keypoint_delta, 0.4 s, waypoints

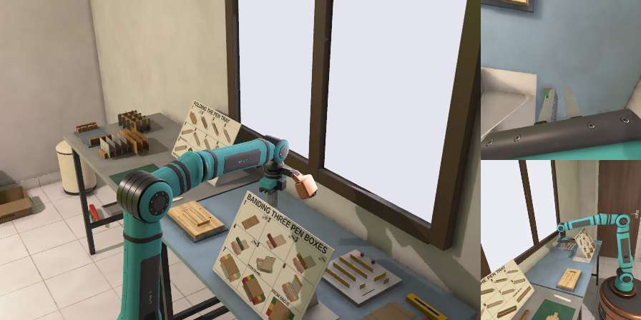R 98 960 1632, 0 100 0, 57 0 82, 14. Base. Camera 1115, -1 43 90, 100 2 0

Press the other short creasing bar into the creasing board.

R594497453490500512513500485 B500500500
